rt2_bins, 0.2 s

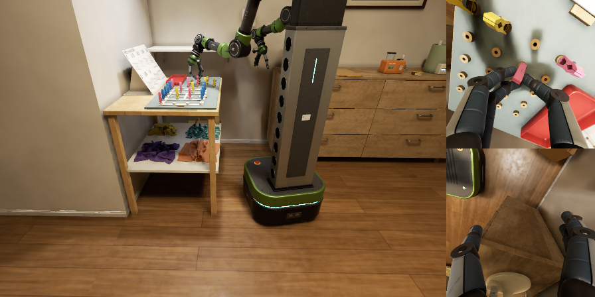R 618 0 867, 2 -6 -100, 94 35 0, 126, tips 0 -75 146, 12 74 147, -12 74 147. L 453 528 828, 2 -11 -99, -21 97 -11, 1, tips 0 9 145, 12 -15 146, -12 -5 145. Base. Camera -1268 636 1188, 87 -15 -48, -17 -99 0

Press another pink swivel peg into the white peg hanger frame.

0 128 128 128 128 128 128 0 128 128 128 128 128 128 128 128 128 128 128 130 128 128 128 255 128 133 130 128 125 129 128 127 130 128 128 128
